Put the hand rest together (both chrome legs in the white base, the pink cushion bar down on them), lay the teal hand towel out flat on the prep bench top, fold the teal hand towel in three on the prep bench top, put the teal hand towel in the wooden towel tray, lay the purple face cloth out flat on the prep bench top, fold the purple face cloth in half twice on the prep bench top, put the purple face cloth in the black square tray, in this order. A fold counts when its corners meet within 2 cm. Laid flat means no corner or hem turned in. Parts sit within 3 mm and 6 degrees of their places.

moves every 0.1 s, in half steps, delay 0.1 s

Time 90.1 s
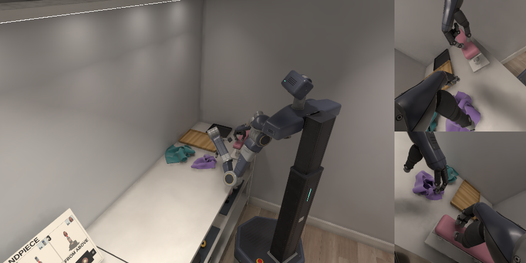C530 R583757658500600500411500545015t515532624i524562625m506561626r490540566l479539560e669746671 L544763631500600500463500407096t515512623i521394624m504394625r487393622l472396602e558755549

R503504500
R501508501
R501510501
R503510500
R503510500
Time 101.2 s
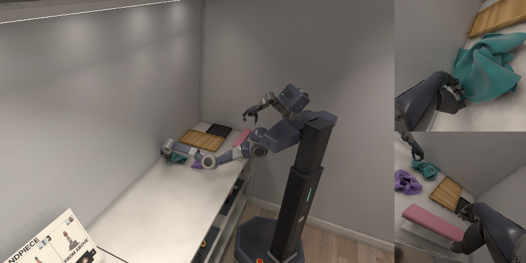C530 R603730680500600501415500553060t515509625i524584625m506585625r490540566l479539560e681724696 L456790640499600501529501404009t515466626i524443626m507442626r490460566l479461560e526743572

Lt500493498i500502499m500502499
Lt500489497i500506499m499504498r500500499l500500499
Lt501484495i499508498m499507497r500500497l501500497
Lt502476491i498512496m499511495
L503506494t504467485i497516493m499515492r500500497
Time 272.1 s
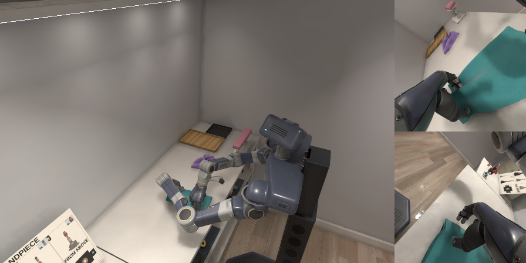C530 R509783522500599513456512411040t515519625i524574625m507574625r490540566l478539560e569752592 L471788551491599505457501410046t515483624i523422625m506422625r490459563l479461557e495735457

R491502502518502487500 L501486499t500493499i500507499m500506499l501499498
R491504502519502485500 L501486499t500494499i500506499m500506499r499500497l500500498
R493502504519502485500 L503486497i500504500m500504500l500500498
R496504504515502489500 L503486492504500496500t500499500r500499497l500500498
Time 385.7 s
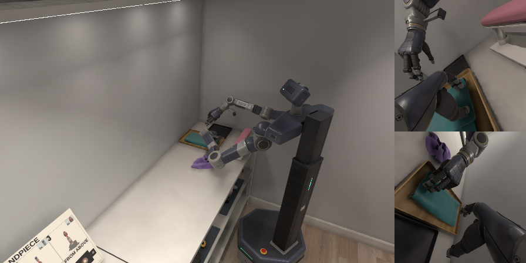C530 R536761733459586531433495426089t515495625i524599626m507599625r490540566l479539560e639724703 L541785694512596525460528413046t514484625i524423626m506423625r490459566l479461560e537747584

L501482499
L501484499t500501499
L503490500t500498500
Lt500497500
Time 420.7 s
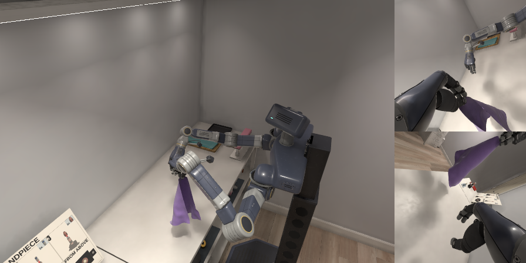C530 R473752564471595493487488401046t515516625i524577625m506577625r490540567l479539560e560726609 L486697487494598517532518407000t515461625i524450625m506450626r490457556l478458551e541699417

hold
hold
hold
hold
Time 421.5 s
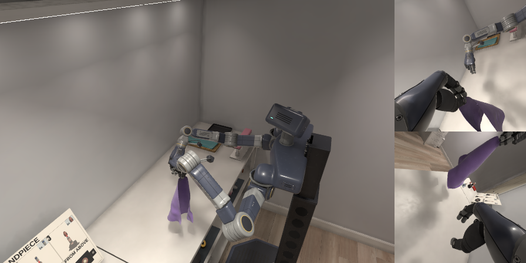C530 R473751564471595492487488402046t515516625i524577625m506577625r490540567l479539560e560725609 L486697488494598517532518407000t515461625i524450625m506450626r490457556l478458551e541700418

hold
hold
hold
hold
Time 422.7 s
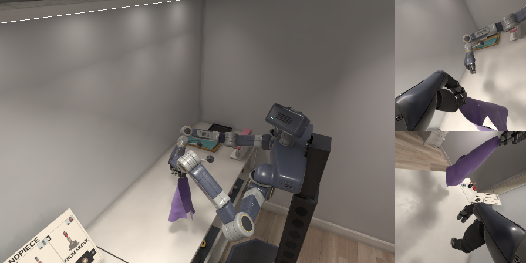C530 R473752564471595492487488402046t515516625i524577625m506577625r490540567l479539560e560725609 L486697488494598517532518407000t515461625i524450625m506450626r490457556l478458551e541700418

hold
hold
hold
hold
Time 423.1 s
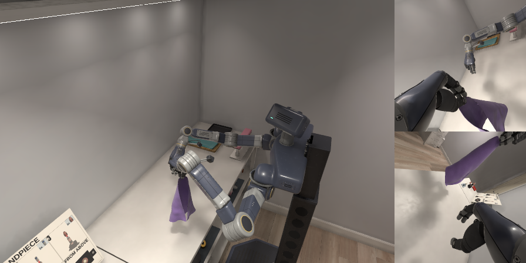C530 R473752564471595492487488402046t515516625i524577625m506577625r490540567l479539560e560725609 L486697488494598517532518407000t515461625i524450625m506450626r490457556l478458551e541700418

hold
hold
hold
hold
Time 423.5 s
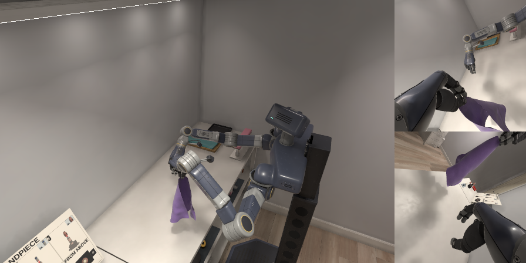C530 R473752564471595492487488402046t515516625i524577625m506577625r490540567l479539560e560725609 L486697488494598517532518407000t515461625i524450625m506450626r490457556l478458551e541700418

hold
hold
hold
hold
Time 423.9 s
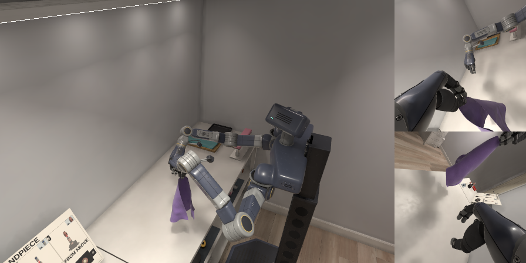C530 R473752564471595492487488402046t515516625i524577625m506577625r490540567l479539560e560725609 L486697488494598517532518407000t515461625i524450625m506450626r490457556l478458551e541700418

hold
hold
hold
hold
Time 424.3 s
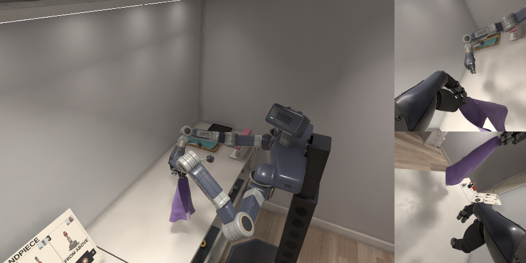C530 R473752564471595492487488402046t515516625i524577625m506577625r490540567l479539560e560725609 L486697488494598517532518407000t515461625i524450625m506450626r490457556l478458551e541700418

hold
hold
hold
hold
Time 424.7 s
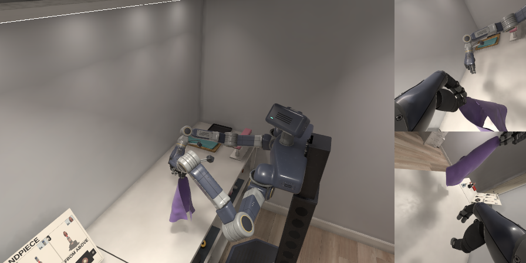C530 R473752564471595492487488402046t515516625i524577625m506577625r490540567l479539560e560725609 L486697488494598517532518407000t515461625i524450625m506450626r490457556l478458551e541700418

hold
hold
hold
hold
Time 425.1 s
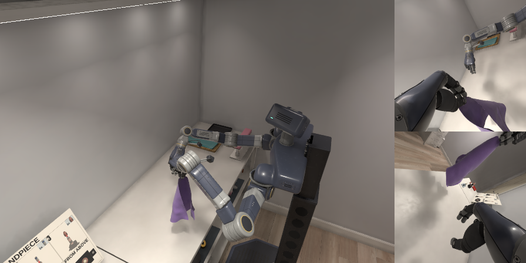C530 R473752564471595492487488402046t515516625i524577625m506577625r490540567l479539560e560725609 L486697488494598517532518407000t515461625i524450625m506450626r490457556l478458551e541700418

hold
hold
hold
hold
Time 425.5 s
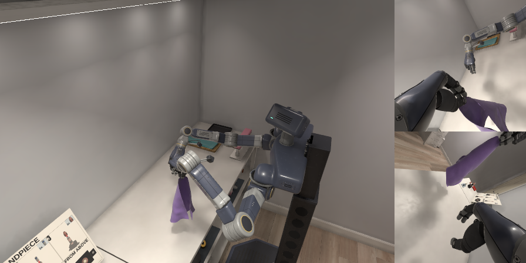C530 R473752564471595492487488402046t515516625i524577625m506577625r490540567l479539560e560725609 L486697488494598517532518407000t515461625i524450625m506450626r490457556l478458551e541700418

hold
hold
hold
hold
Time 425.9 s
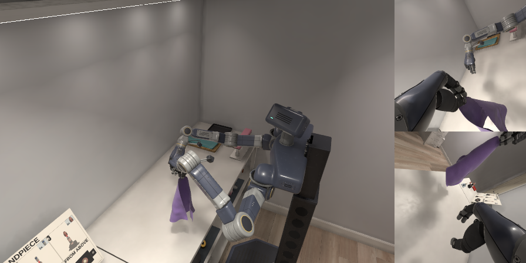C530 R473752564471595492487488402046t515516625i524577625m506577625r490540567l479539560e560725609 L486697488494598517532518407000t515461625i524450625m506450626r490457556l478458551e541700418

hold
hold
hold
hold
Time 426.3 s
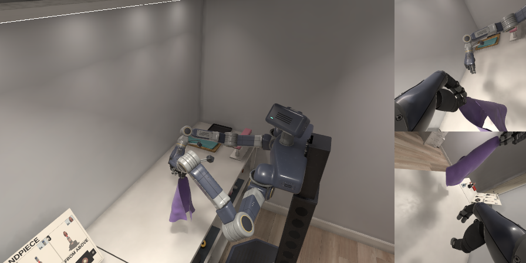C530 R473752564471595492487488402046t515516625i524577625m506577625r490540567l479539560e560725609 L486697488494598517532518407000t515461625i524450625m506450626r490457556l478458551e541700418

hold
hold
hold
hold
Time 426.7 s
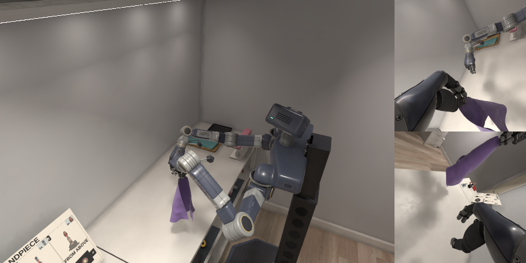C530 R473752564471595492487488402046t515516625i524577625m506577625r490540567l479539560e560725609 L486697488494598517532518407000t515461625i524450625m506450626r490457556l478458551e541700418

hold
hold
hold
R510498502501502501500t500503500i500497500m500497500 L501498504500498500500
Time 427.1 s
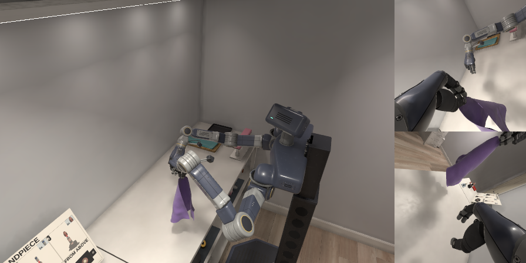C530 R473752564471595492487488402046t515516625i524577625m506577625r490540567l479539560e560725609 L486697488494598517532518407000t515461625i524450625m506450626r490457556l478458551e541700418

R520498504503506503500t500505499i500498500m500498500r500500499l500500499 L497498508
R529498509504510504500t500503500i500497500m500498500 L493500517500494500500
R540498512507514505500t500504500m500499500 L490500525500492500500
R557496513510518508500t500499500 L488498532499490501500
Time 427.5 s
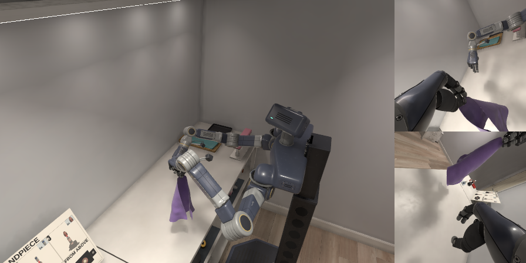C530 R477751565469595497482491402040t515520624i524575625m506575625r490540566l479539559e563729613 L484697490494598517535518408000t515461625i524450625m506450626r490457556l478458551e540699418

R567494512509522510500l500500501 L485500535499488501500
R570494512509522510500 L484500533501488501500
R568494509510522508500e543516539 L483500532501488501500e488484511
R566496502510522508500 L483502532500488500500
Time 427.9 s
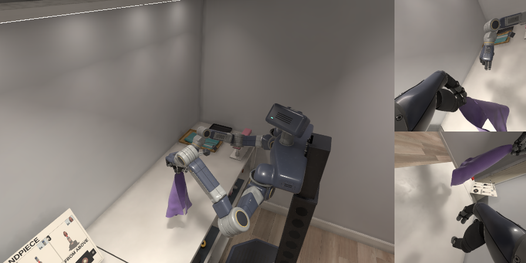C530 R491750569462592510466496406040t515519624i524574625m506574625r490540566l478539560e574736624 L480697497492598516542518411000t515461625i524450625m506450626r490457556l478458551e537697420

R568498498511522509500 L484502533500488500500e478496517
R567498493511522509500 L484500536499488501500e466508522
R566498489509524510500 L484498536500488503500e465510527
R567500482509524513500 L487500536501488501500e467512527
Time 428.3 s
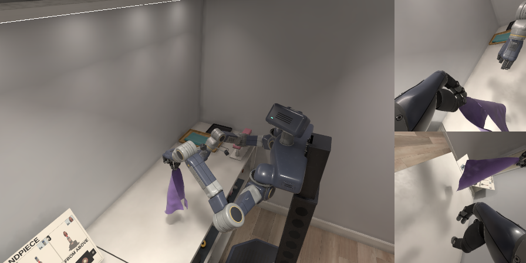C530 R505750568459588524450500413040t515519624i524574625m506574625r490540566l478539560e582738630 L475698505491598515551517415000t515461625i524450625m506450626r490457556l478458551e533695424

R568502477511524512500 L490498536500488500500e466512528
R566500475509524510500 L494498538500488500500e467506529
R565502476509524510500 L495500539500486500500
R558500480509522510500 L495500539500486503500e476500527
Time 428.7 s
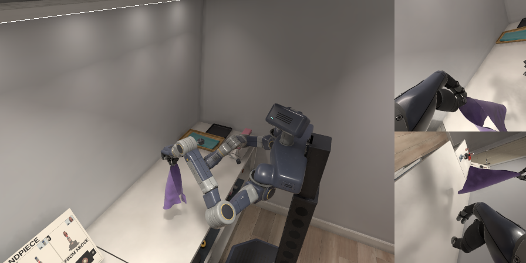C530 R519750564456581538435501424040t515519624i524574625m506574625r490540566l478539560e583740630 L473698513490598514558518421000t515461625i524450625m506450626r490457556l478458551e526697430

R548498484507518510500 L498500540500488503500e472508531
R534500490504512507500 L501500540500488500500e469510534
R523500496503508503500 L501498540500488500500e468508537
R514500498 L502498541500488500500e470508541
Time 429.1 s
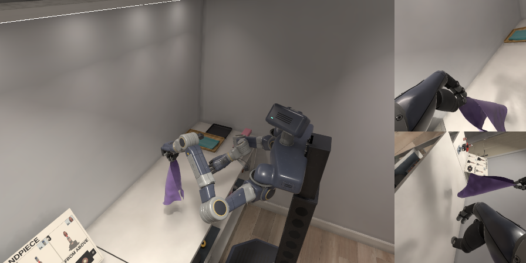C530 R528750561456577547426499432040t515519624i524574625m506574625r490540566l478539560e578740626 L471698521488598513566518427000t515461625i524450625m506450626r490457556l478458551e520698436

L502498541500488500500e472506541
R501498501 L499498541499488501500
L499500541500486503500e478498539
L501500540501486501500e476506546
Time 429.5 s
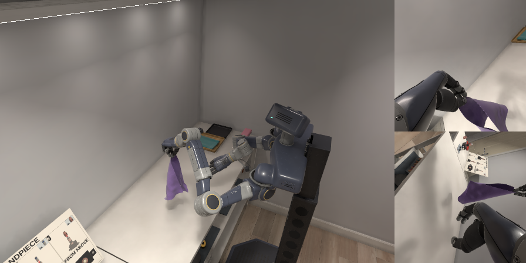C530 R529750561456576548426500433040t515519624i524574625m506574625r490540566l478539560e577739625 L471698530487598512572518433000t515461625i524450625m506450626r490457556l478458551e514698445

L502498541500488500500
L502500541500488500500
L504500540500488500500
L508500539500488500500
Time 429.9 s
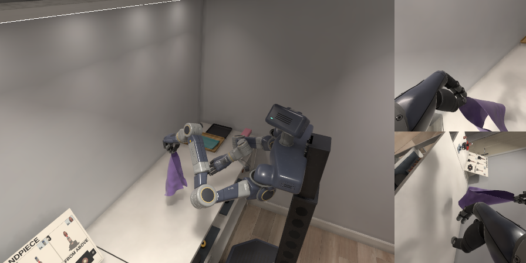C530 R529750561457576548426500433040t515519624i524574625m506574625r490540566l478539560e577740625 L471699539486598511579518441000t515461625i524450625m506450626r490457556l478458551e510697453

L511500539499488501500
L512500537499490501500
L515500538501492501500
L517500536501492501500
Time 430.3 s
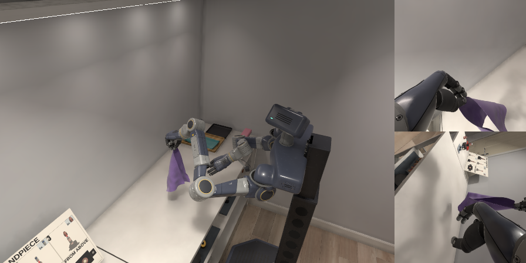C530 R529750561457576548426500433040t515519624i524574625m506574625r490540566l478539560e577740625 L472699548485598509583518448000t515461625i524450625m506450626r490457556l478458551e508694461

L519500536500492500500
L518500535500492500500
L518500535500492500500e497484532
L519500536500492500500
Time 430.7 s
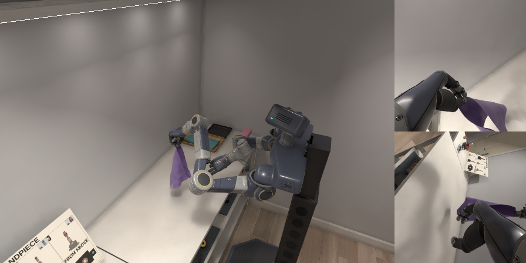C530 R529750561457576548426500433040t515519624i524574625m506574625r490540566l478539560e577740625 L476699556484598508586518453000t515461625i524450625m506450626r490457556l478458551e507691468

L519500536500492500500
L519500536500494500500
L517500536500494500500
L518500535500492500500
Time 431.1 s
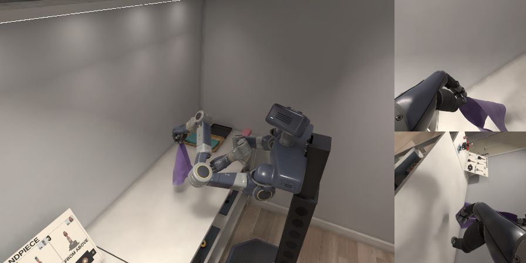C530 R529750561457576548426500433040t515519624i524574625m506574625r490540566l478539560e577740625 L479700564484598508589518458000t515461625i524450625m506450626r490457556l478458551e507688477

L520502534501492501500e504486537
L517502531501492501500
L513500526500494500500
L509498519500496500500
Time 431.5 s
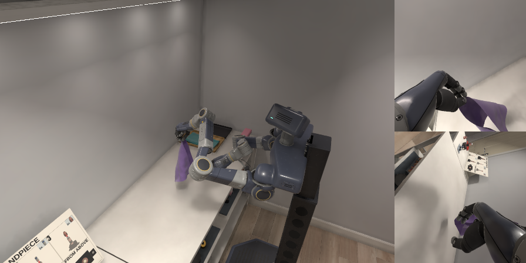C530 R529750561457576548426500433040t515519624i524574625m506574625r490540566l478539560e577740625 L483700571483598507591518463000t515461625i524450625m506450626r490457556l478458551e508685485

L505498512
hold
L503498500
hold
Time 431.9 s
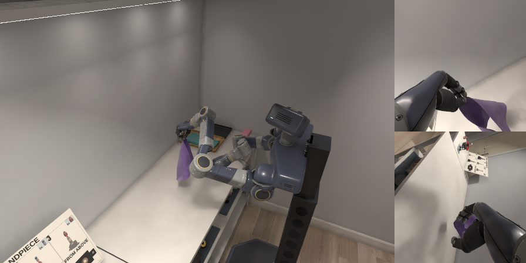C530 R529750561456576548426500433040t515519624i524574625m506574625r490540566l478539560e577740625 L483700573483598506592518465000t515461625i524450625m506450626r490457556l478458551e508685488

hold
hold
hold
R502500496 L502500496
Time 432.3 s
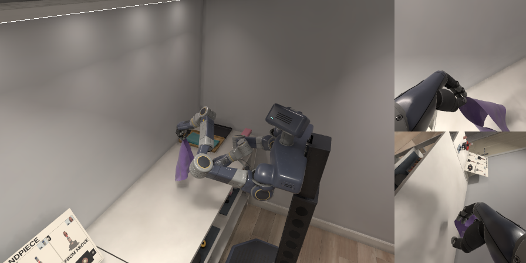C530 R529750561456576548426500433040t515519624i524574625m506574625r490540566l478539560e577740625 L483700573483598507592518465000t515461625i524450625m506450626r490457556l478458551e508685488

hold
hold
hold
hold
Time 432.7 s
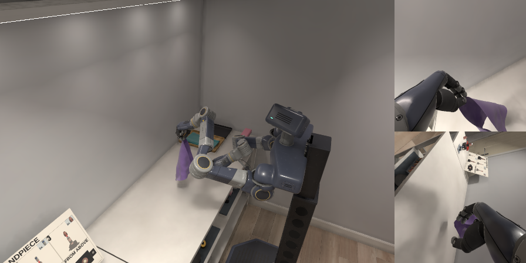C530 R529750561457576548426500433040t515519624i524574625m506574625r490540566l478539560e577740625 L483700573483598507592518465000t515461625i524450625m506450626r490457556l478458551e508685488

hold
hold
hold
hold
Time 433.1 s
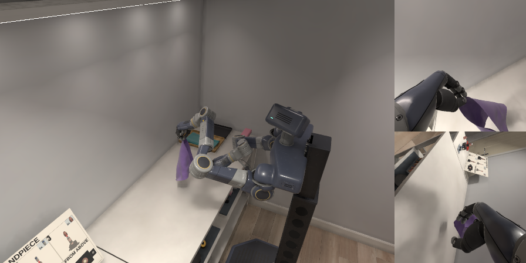C530 R529750561457576548426500433040t515519624i524574625m506574625r490540566l478539560e577740625 L483700573483598507592518464000t515461625i524450625m506450626r490457556l478458551e508685488

hold
hold
hold
hold
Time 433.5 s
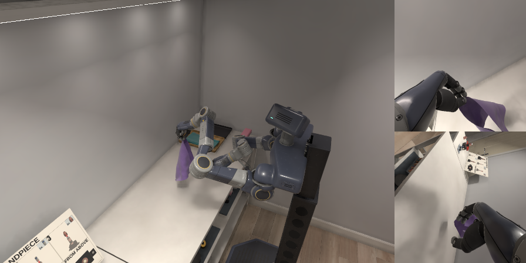C530 R529750561456576548426500433040t515519624i524574625m506574625r490540566l478539560e577740625 L483700573483598507592518464000t515461625i524450625m506450626r490457556l478458551e508685488

hold
hold
hold
hold
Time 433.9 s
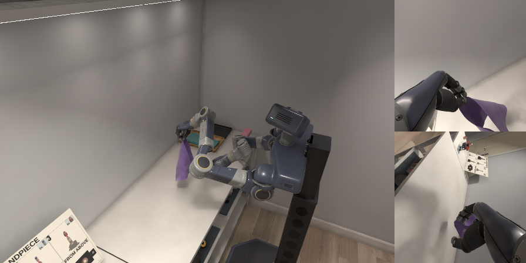C530 R529750561456576548426500433040t515519624i524574625m506574625r490540566l478539560e577740625 L483700573483598507592518464000t515461625i524450625m506450626r490457556l478458551e508685488

hold
hold
hold
hold
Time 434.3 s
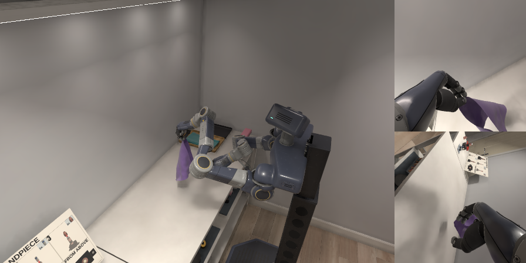C530 R529750561456576548426500433040t515519624i524574625m506574625r490540566l478539560e577740625 L483700573483598507592518464000t515461625i524450625m506450626r490457556l478458551e508685488

hold
hold
hold
hold
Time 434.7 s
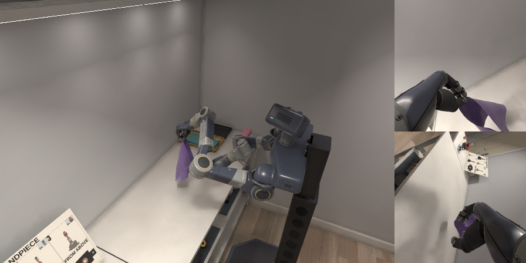C530 R529750561456576548426500433040t515519624i524574625m506574625r490540566l478539560e577740625 L483700573483598507592518464000t515461625i524450625m506450626r490457556l478458551e508685488

hold
hold
hold
hold
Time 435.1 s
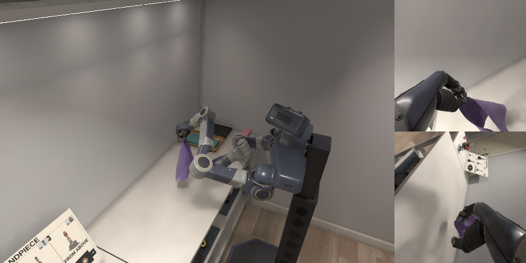C530 R529750561456576548426500433040t515519624i524574625m506574625r490540566l478539560e577740625 L483700573483598507592518464000t515461625i524450625m506450626r490457556l478458551e508685488

hold
hold
hold
hold
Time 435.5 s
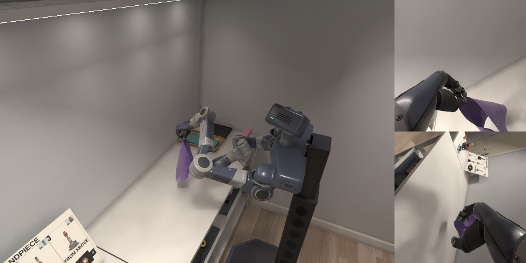C530 R529750561456576548426500433040t515519624i524574625m506574625r490540566l478539560e577740625 L483700573483598507592518464000t515461625i524450625m506450626r490457556l478458551e508685488

hold
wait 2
R499500501500498500500t500505500i500495500m500496500
R493500504500494500500
R484502509500490500500i500495500m500496500
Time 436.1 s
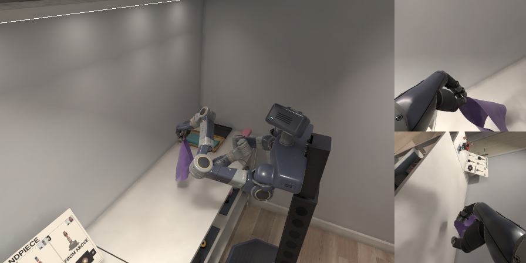C530 R529750561456576547426500432038t515520624i524573625m506574625r490540566l478539560e577740625 L483700573483598507592518464000t515461625i524450625m506450626r490457556l478458551e508685488

R477504516500484500500t500504500i500495500m500496500
R469504520500480500500t500504500m500496500
R466504522500476500500t500504500m500496500
R465504524500476500500i500498500m500499500l501500499
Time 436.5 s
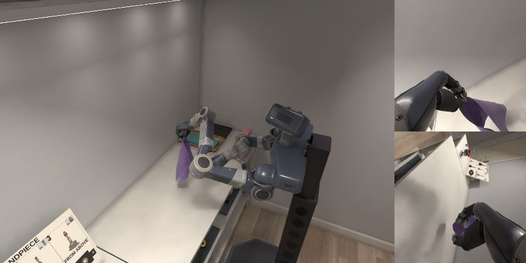C530 R523751564451577542434500425027t515525624i524566625m506568625r490540566l478539560e584741630 L483700573483598507592518464000t515461625i524450625m506450626r490457556l478458551e508685488

R465504524499478501500t500506498i499496499m500497499r500500498l501500498
R459502523500486503500t500501500i500499500m500499500r500500501l501500500e522494515
R455500522i500501500r500500501l500500501
R457502518l500500501
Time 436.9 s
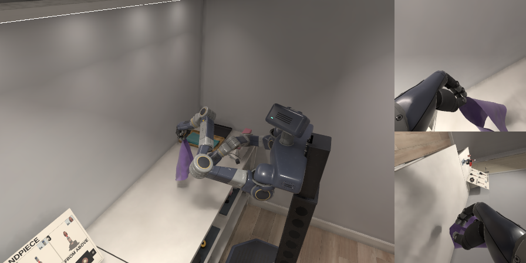C530 R514752569445576534447500415018t515530623i523563625m506565624r490540565l479539559e591741635 L483700573483598507592518464000t515461625i524450625m506450626r490457556l478458551e508685488

R465502515
R477500510500500500500
R488500505
R497500503
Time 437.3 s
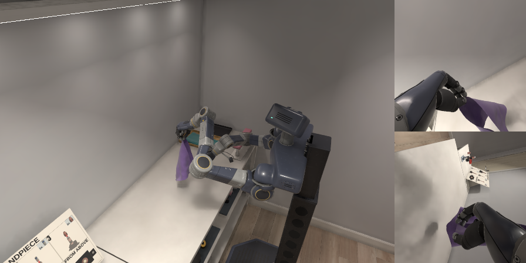C530 R506752572445576534447500415022t515528624i524565625m506565625r490540566l479539560e590740635 L483700573483598507592518464000t515461625i524450625m506450626r490457556l478458551e508685488

R500500500
hold
hold
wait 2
R501498499t500502500i500499500m500499500
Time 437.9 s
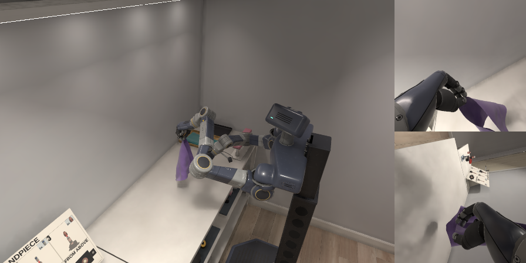C530 R505753573445576534447500415022t515528624i524565625m506565625r490540566l479539560e590740635 L483700573483598507592518464000t515461625i524450625m506450626r490457556l478458551e508685488

R500498497t500505500i500495500m500496500
R500500497t500505500m500496500
R499500499t500505500i500495500m500496500
R499500499t500504500i500495500m500496500
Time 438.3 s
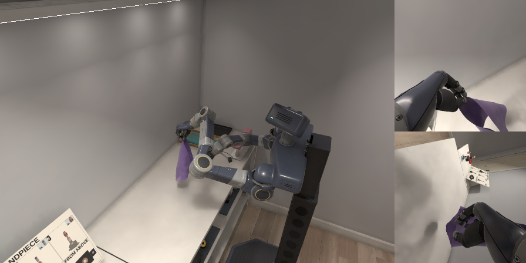C530 R505753573445576534447500415013t515533624i524561625m506562625r490540566l479539560e589740635 L483700573483598507592518464000t515461625i524450625m506450626r490457556l478458551e508685488

R499500496t500504500i500495500m500496500
Rt500504500i500495500m500495500
R500500497t500504500i500495500m500495500
Rt500504500i500495500m500495500
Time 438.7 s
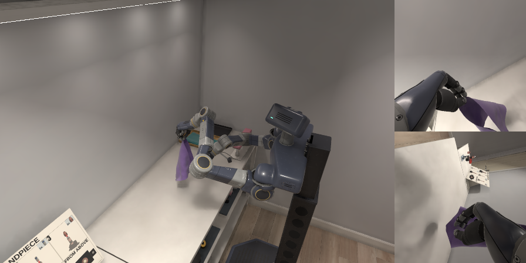C530 R504753572445576534447500415003t515538624i524555626m506556625r490540566l479539560e589740634 L483700573483598507592518464000t515461625i524450625m506450626r490457556l478458551e508685488

Rt500504500i500494500m500495500
Rt500505500i500494499m500495500
Rt500507499i499494498m500494499
Rt500505499i499496499m500496499
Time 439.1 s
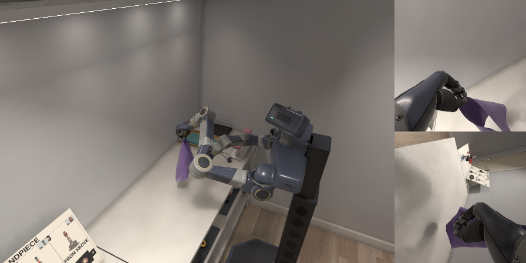C530 R504753572445576534447500415000t515538626i525551626m507552626r490540566l479539560e589740634 L483700573483598507592518464000t515461625i524450625m506450626r490457556l478458551e508685488

Rt501509497i498495498m499496498r500500499l500500499
Rt501514495i498494498m499495497r500500497l500500497
Rt502516494i497492497m499494496
Rr500500497l501500497
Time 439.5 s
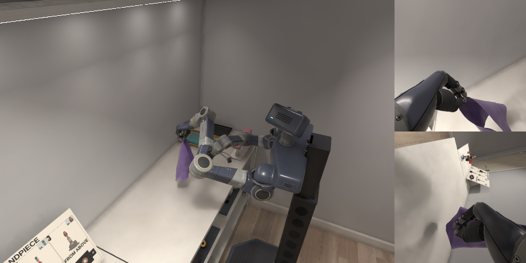C530 R504753572445576534447500415000t514541625i524549625m506550625r490540564l479539558e589740634 L483700573483598507592518464000t515461625i524450625m506450626r490457556l478458551e508685488

Rt502512496r500500497l501501497
hold
Rr500500497l500500498
Rr500500497l500500498
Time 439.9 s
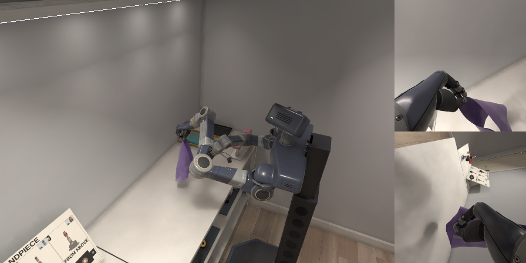C530 R504753572445576534447500415000t515543624i523547625m506551625r490540561l479540555e589740634 L483700573483598507592518464000t515461625i524450625m506450626r490457556l478458551e508685488

Rl500500498
Rr500501498l500501498
hold
Ri499496498
Rt501508497i499499499m500497498
